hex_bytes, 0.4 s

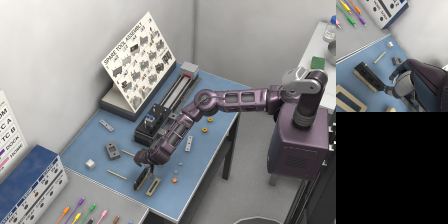R -125 1461 975, 9 98 16, -88 0 47, 9, tips 13 24 104, 13 55 105, 5 37 62, -8 34 55, -18 33 50. Base. Camera 2391, -1 75 66, 100 2 0

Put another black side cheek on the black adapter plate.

81E7FC805800800800E24800800800800800800800800800800800800800800800800800800
